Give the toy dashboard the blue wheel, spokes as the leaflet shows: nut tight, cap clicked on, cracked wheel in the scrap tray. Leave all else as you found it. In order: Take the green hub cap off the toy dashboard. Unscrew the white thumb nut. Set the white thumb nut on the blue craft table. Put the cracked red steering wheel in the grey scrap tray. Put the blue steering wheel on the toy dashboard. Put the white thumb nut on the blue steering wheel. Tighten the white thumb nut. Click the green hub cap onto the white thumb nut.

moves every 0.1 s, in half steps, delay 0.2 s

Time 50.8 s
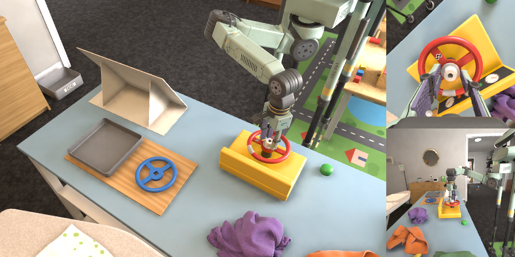C548 R562689414500600500524500403040e520628494

hold
hold
R500500500500490500500
R500500500500450500500
R500500500500406500490
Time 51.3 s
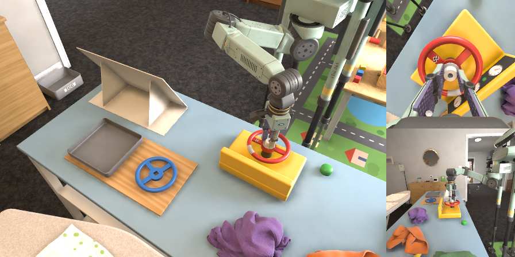C548 R562689414500600500513500401027e520628494

R500500500500386500500
R500500500500382500500
R500500500500380500500e493538492
R500500500500380500500
R500500500500380500500
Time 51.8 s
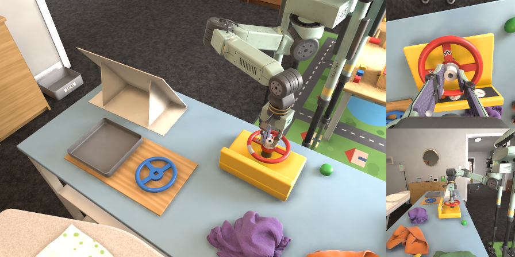C548 R562689414500600500574500433027e518635493

R500500500500380500500
R500500500500382500500e497514496
R498500499500382500500e499496502
R498500499500380500500
R498500499498382499500e500506500
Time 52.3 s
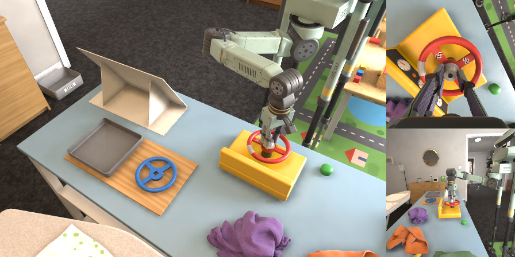C548 R562689414500600500588500547027e517642491

R498500499498380499500e500492504
R498500499500382500500
R499500497500380500500e499508497
R499500497500378500500e502492501
R499500497500380500500
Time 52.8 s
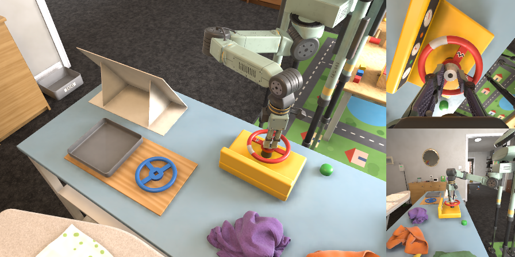C548 R562689414500600500496500600027e517642491

R499500497498382499500
R501500498498382499500e501492503
R501500498500382500500
R501500498500378500500
R501500498498386499500
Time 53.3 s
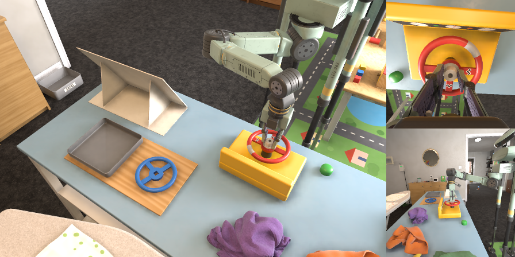C548 R562689414500600500408500540027e517642491

R501500498498430499500
R501500498500474500500
hold
hold
R501500498500502500514
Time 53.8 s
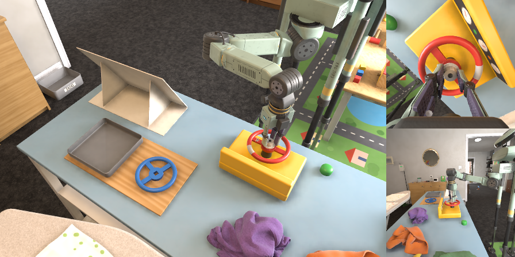C548 R562689414500600500406500465027e517646490

R501500498500502500513
hold
hold
R499500502500508500500
R499500502500550500500
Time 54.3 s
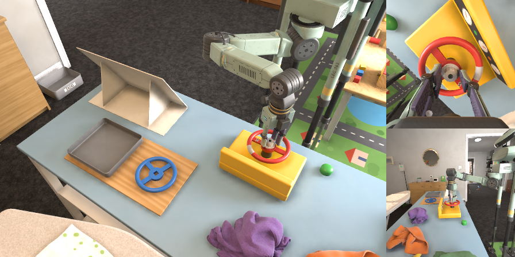C548 R562689413500600500406500465040e517646490

R500500500500594500500
R500500500500614500500e503468511
R500500500498618499500
R500500500498616499500
R500500500500616500500
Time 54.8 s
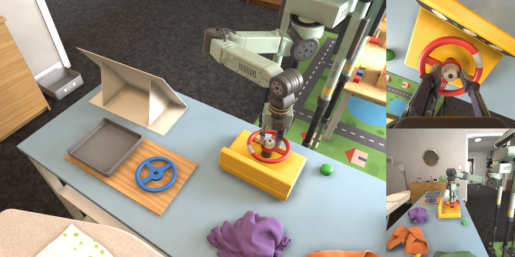C548 R562689414500600500403500523040e517641491

R500500500500618500500
R500500500500618500500
R500500500500618500500
R500500500500616500500
R500498500498618499500e504486505
